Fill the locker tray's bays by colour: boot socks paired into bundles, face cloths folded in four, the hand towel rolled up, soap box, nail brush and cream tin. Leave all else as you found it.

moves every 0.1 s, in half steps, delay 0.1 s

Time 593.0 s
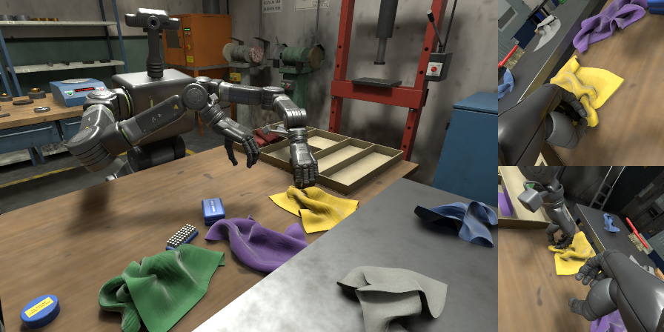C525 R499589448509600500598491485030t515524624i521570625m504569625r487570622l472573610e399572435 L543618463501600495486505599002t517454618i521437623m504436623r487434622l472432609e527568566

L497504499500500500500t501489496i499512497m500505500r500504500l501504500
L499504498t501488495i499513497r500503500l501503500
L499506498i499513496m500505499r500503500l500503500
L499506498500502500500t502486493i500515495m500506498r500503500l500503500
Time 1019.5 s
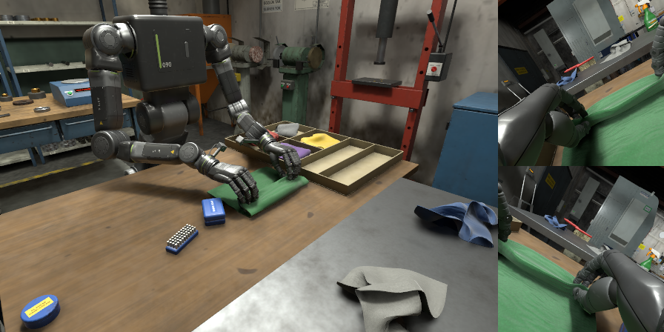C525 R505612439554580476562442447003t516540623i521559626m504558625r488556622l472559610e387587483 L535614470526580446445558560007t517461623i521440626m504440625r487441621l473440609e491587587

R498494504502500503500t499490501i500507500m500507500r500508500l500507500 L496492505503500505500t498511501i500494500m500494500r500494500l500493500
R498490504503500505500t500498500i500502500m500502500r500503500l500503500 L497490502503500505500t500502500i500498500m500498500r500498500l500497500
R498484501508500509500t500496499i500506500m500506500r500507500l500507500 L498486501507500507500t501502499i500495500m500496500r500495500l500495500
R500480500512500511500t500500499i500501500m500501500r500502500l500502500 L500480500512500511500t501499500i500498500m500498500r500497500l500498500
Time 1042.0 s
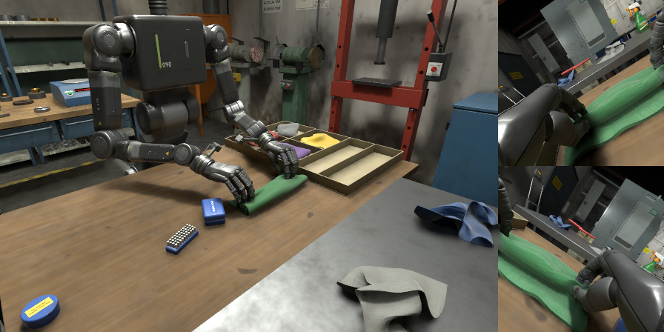C525 R502613440554581477566442451003t518543622i519563626m504560626r487555622l472556609e385588486 L534614472525581447450558564003t518457622i522438626m503440626r487445622l473445610e486588589

R500500500
hold
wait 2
R498498501501500502500t500520491i501481493m500491496 L499498503501500502500e509496503
R498496504502500503500t499516493i501483494m500492496 L498496504504500502500t500485494i498515495m501508497r500500499l500498500e513496506
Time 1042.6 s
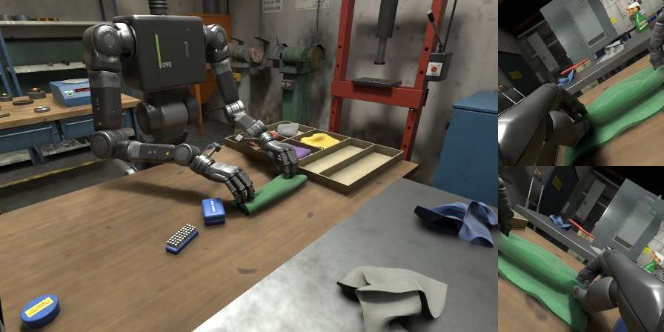C525 R502613440554581477566443451003t518543622i519563626m504560626r487555622l472556609e385588486 L534614473525581447449557564003t517457622i522438626m503440626r487445622l473445610e486588589

R498494504502500503500t498510496i501487496m500494497r501500499l500502500 L498494504504500502500t498500500i498507498m501503498r500496500l500495500e512496504
R498494504503500505500t497499500i500493498m500498499r501504499l500505500e494496483 L497494502502500503500t498509502i499502499m501500499r500494500l500495499e509498503
R497492502t496488502i500501499m500504499r501507499l500508500 L497494502502500503500t498513502i500498499m500496499r501491500l499491500e509496503
R497492502504500502500t496491502i500499499m500501499 L495494503504500502500t498508501i500500499m500499499r500497500l500495500
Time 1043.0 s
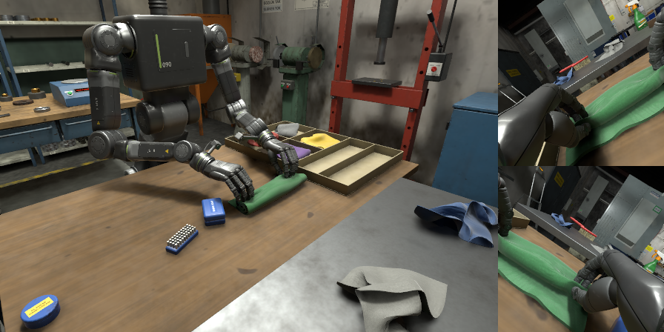C525 R501612441552583479568445451005t519541623i521562626m504560626r487557622l472557609e384588484 L533614473523583449448555566007t517462623i521439626m504440626r487442622l473442609e488587590

R496492505505500504500t496486501i500506499m500506499r500509500l501507500 L497490502504500502500t498511500i500494499m500494499r500494500l500492500
R498490504503500505500t498492500i500502500m500502500r500503500l500504500 L497490502505500504500t499503500i500498500m500498500r500498500l500497500
R500486500505500508500t499492500i500506500m500506500r500506500l500507500 L500486500510500508500t500505500i500494500m500494500r500494500l500493500
R502480499510500512500t500499500i500502501m500502501r500502500l500504500 L502482499512500511500t501501500m500497500l500496500
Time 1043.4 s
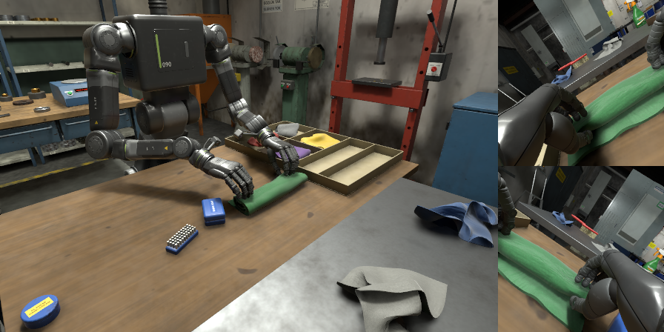C525 R500611441549585481569449449024t514526624i521565625m504565625r488565621l472567610e383587482 L532612474521585452447551568023t514473624i521435625m504435625r487435622l472433609e491586590

R503476498513500516500t501498500i500505500m500505500r500505500l500505500 L503476498515500512500t501503500i500495500m500495500r500495500l500495500
R503476498514500517500i500503500m500503500 L501476497516500513500i500498500m500498500r500498500l500498500
R504476495514500517500t501498500i500504500m500503500r500504500l500503500 L502476496518500512500t500503500i500497500m500497500r500497500l500497500
R507478496514500517500t500498500i500502500 L506478494519500514500
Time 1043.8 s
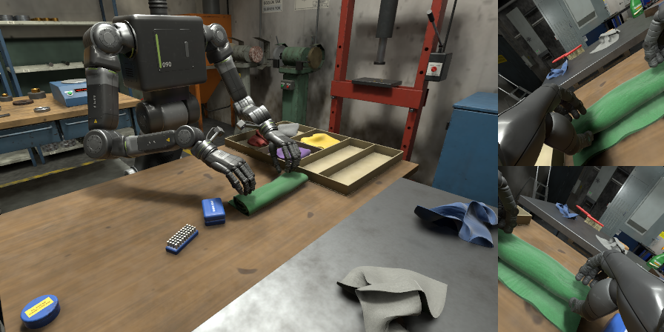C525 R500607441539592489574462445031t515524624i521570625m504570625r488570621l472572610e386584475 L532608474513591461443539572030t515476624i521431625m504430625r487430622l473428609e498584588

R512482490516500521500 L511480488520500516500
R516484485518500524500 L516482485522500519500
R520484482519498526500 L519486481525500520500
R521486481519498526500 L522488479526500521500
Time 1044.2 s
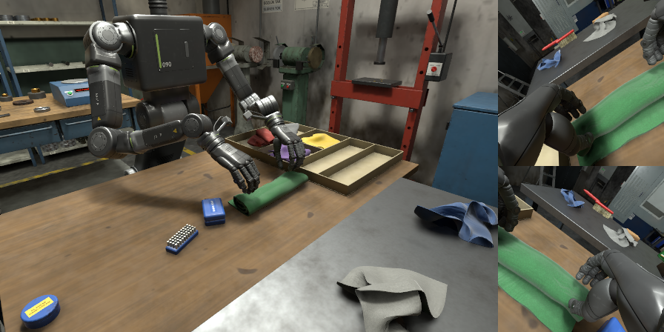C525 R502604439526596498578478442033t515522624i521571625m504571625r488572621l472573610e394581467 L534605473503596474439523576034t515477624i521429625m504429625r487428622l473426609e506580580

R520486480519500526500 L520488480526500521500
R520486480519500526500 L520486480525500520500
R521486481519500526500 L520488480525500520500
R520486480519500526500 L519488481525500520500
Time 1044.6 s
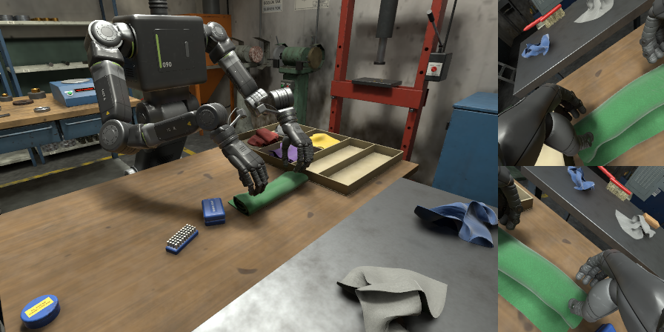C525 R506602436507599513581502441033t515522624i521571625m504571625r488572621l472573610e408574460 L538603469488599492438499578034t515477624i521429625m504429625r487428622l473426609e513573567

R521486481519500526500 L520488480525500520500
R520488482517500522500 L519488481524500518500
R511490491510500515500 L511490488515500512500
hold
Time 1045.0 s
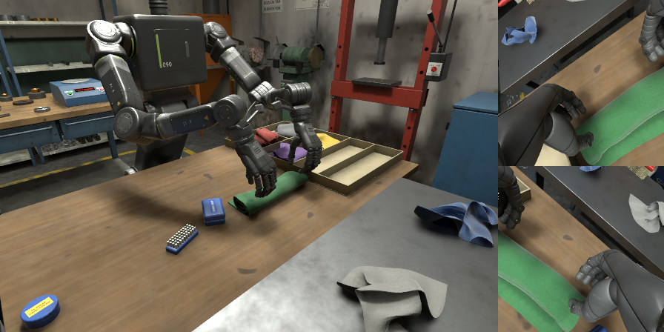C525 R511599432488595528578526443033t515522624i521571625m504571625r488572621l472573610e422564456 L542601465472595511440473576034t515477624i521429625m504429625r487428622l473426609e517563552

hold
hold
hold
R500500500
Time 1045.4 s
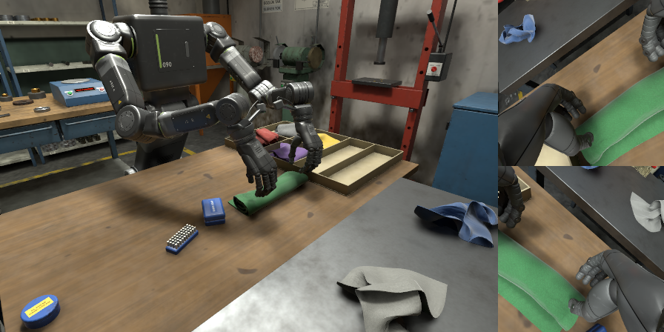C525 R510599432487595528578527443033t515522624i521571625m504571625r488572621l472573610e424562456 L542601465472595512440473575034t515477624i521429625m504429625r487428622l473426609e517562551

R500504500501500502500m500501500l500501500 L500504500503500501500t500501500
R497512502504500507500 L498512501505500504500
R496518505507500507500 L497520502507500507500
R498522504508500509500 L497522502510500508500
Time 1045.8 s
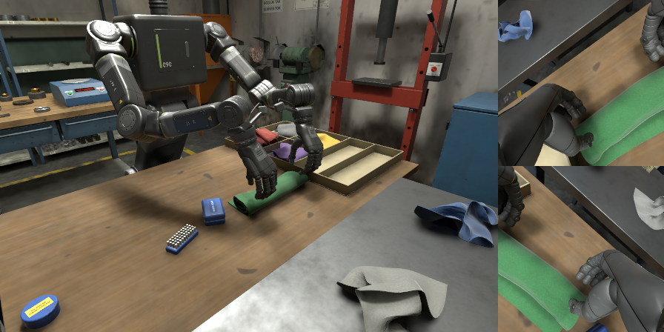C525 R510601432484594530577531444034t515522624i521571625m504572625r488572621l472574610e425562456 L542603465470594514441470575034t515478624i521429625m504429625r487428622l473426609e517561550

R498524504505500508500 L498524501
R498524501 L498526501504500502500
R498526501 L497528502
R498530501 L498528501
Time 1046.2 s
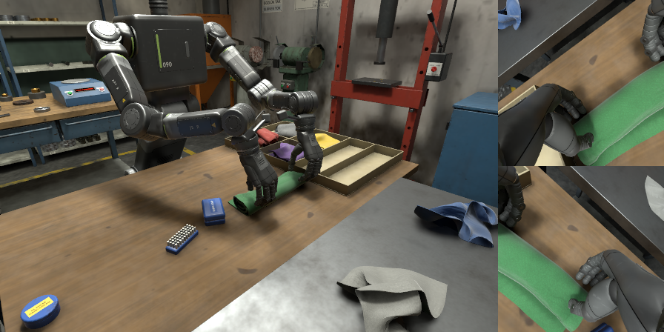C525 R510607432480592533575536445034t515522624i521571625m504572625r488572621l472574610e427561457 L542609465466592519442464573034t515478624i521429625m504429625r487428622l473426609e516560547

R498530501 L500528500
R498530501 L501528502
R498522501 L501520502
R498512501
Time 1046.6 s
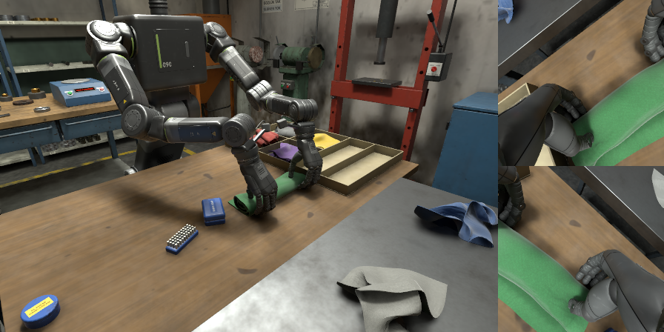C525 R510613432480592533575536445034t515522624i521571625m504572625r488572621l472574610e427562458 L542615465467592519442464573035t515478624i521429625m504429625r487428622l473426609e515561546

R498500501 L499500503
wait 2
Lt499499500
Rt500503500i500497500m500497500r500498500l500498500 Lt499497500i500502500m500502500r500503500l500503500
R498498501501500502500t501507499m500498500r500494500l500494500 L498498504501500502500t500494499m500501500r500505500l500505500
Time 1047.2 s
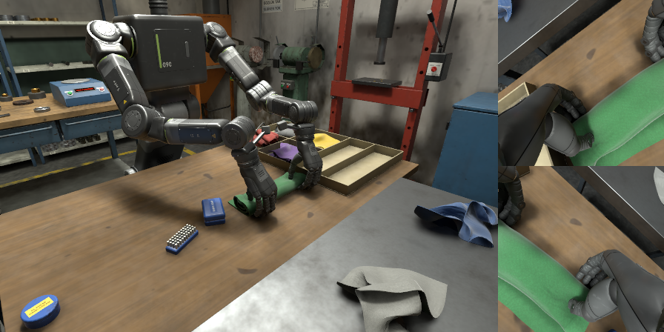C525 R510614432480592533575536445034t515522624i521571625m504572625r488572621l472574610e427562458 L542616465467592519442464573035t515478624i521429625m504429625r487428622l473426609e515561546

R498498504502500503500t501515497i500493499m500496499r500494500 L498498504502500503500t501485497i500507499m500503500r500505500l500505500
R498498504505500504500t502525493i499488497m500493498r500494500l500494500 L497498502504500502500t502475492i499513497m500506498r500504500l500504500
R498498504505500504500t502528490i499485495m501491497 L498498501504500502500t502472490i499515496m500508498
R498500501503500505500t502522491i499487496m501492498r500496500l500496500 L497498502505500504500t502477491i499513496m500508498r500504500l500503500
